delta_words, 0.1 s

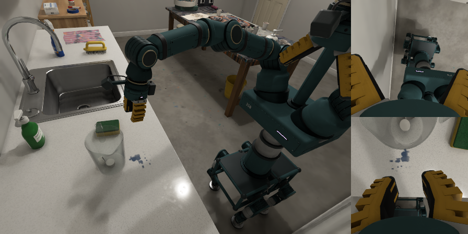R -112 396 447, -18 98 -12, -54 0 84, 35. L 266 160 300, 0 100 0, -41 0 91, 87. Camera 609, 4 67 74, 100 -6 0

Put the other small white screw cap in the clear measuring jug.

R right 30 up 19 away 19 tipaway 3 tipright 4 open 40 L right 0 open 1
